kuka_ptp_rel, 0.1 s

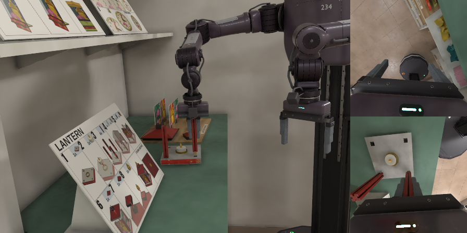R joints 81 49 -98 87 -74 -6 85, 504 -277 108, 0 0 -100, -68 73 0, 18. L joints 83 33 -92 89 -84 -6 145, 503 144 160, 0 0 -100, 0 -100 0, 110. Torso joints 829. Base. Camera 1336 541 479, -65 -72 -25, -73 68 -7

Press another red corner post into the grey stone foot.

R: GRIP(0.0)
